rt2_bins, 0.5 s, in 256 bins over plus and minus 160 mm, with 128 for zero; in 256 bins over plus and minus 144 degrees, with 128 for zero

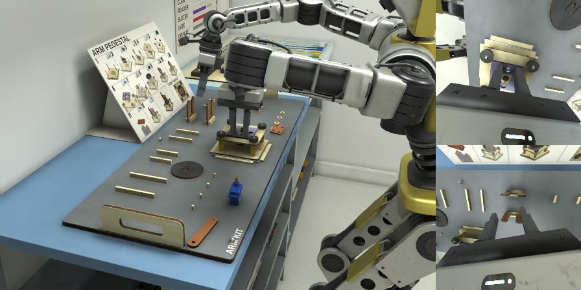R 607 -124 118, 15 16 -98, 29 -95 -11, 47. L 429 42 81, 0 0 -100, 100 3 0, 24. Base. Camera 97 1110 588, 31 -84 -44, -94 -35 1

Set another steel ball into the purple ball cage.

0 150 208 107 132 111 145 194 128 129 135 128 128 128 212 128 128 128
